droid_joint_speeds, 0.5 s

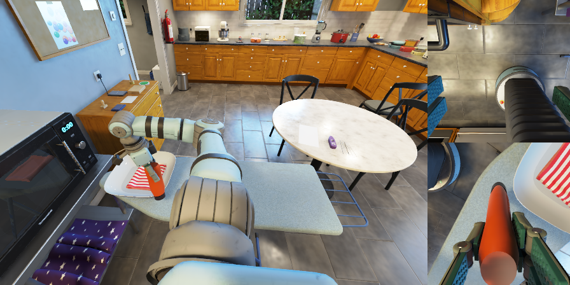R joints 6 74 99 -109 108 -24, 283 -507 1092, -14 -9 -99, 52 -85 0, 32. L joints 69 0 46 0 -115 0, 552 212 1132, 0 0 -100, 0 -100 0, 120. Torso joints 501. Camera 27 -86 1592, 7 -78 -62, -100 -8 0

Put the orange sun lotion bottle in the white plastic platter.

[0.31, -0.16, -0.29, -0.34, 0.06, -0.99, 0.78, 0.00, 0.00, 0.00, 0.00, 0.00, 0.00, 0.00, 0.000]
